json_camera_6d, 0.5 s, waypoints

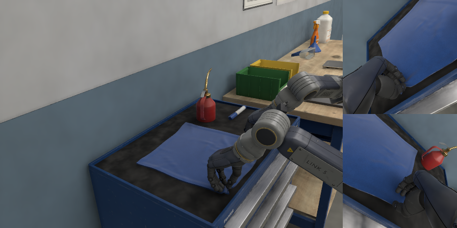R 292 92 963, 6 91 42, -82 -19 54, 19, tips 15 30 124, 21 64 125, 4 64 125, -13 65 122, -27 67 109. L 147 188 771, 6 91 42, 76 23 -61, 0, tips 16 -39 124, 21 -54 125, 4 -53 124, -12 -48 122, -28 -50 109. Camera 515, -6 -91 -41
{"right": {"position": [0.292, 0.092, 0.963], "rotation": [-0.571, 0.375, -0.730, -0.819, -0.194, 0.540], "gripper": 0.019, "thumb": [0.015, 0.030, 0.124], "index": [0.021, 0.064, 0.125], "middle": [0.004, 0.064, 0.125], "ring": [-0.013, 0.065, 0.122], "little": [-0.027, 0.067, 0.109]}, "left": {"position": [0.147, 0.188, 0.771], "rotation": [0.643, -0.356, 0.678, 0.763, 0.226, -0.606], "gripper": 0.000, "thumb": [0.016, -0.039, 0.124], "index": [0.021, -0.054, 0.125], "middle": [0.004, -0.053, 0.124], "ring": [-0.012, -0.048, 0.122], "little": [-0.028, -0.050, 0.109]}}

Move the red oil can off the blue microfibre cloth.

{"right": {"position": [0.293, 0.094, 0.964], "rotation": [-0.571, 0.375, -0.730, -0.818, -0.189, 0.543], "gripper": 0.009, "thumb": [0.015, 0.036, 0.124], "index": [0.021, 0.057, 0.126], "middle": [0.004, 0.058, 0.125], "ring": [-0.013, 0.057, 0.122], "little": [-0.028, 0.060, 0.109]}, "left": {"position": [0.147, 0.190, 0.772], "rotation": [0.643, -0.356, 0.678, 0.763, 0.222, -0.607], "gripper": 0.000, "thumb": [0.016, -0.047, 0.121], "index": [0.021, -0.049, 0.123], "middle": [0.004, -0.052, 0.124], "ring": [-0.012, -0.048, 0.122], "little": [-0.028, -0.050, 0.109]}}
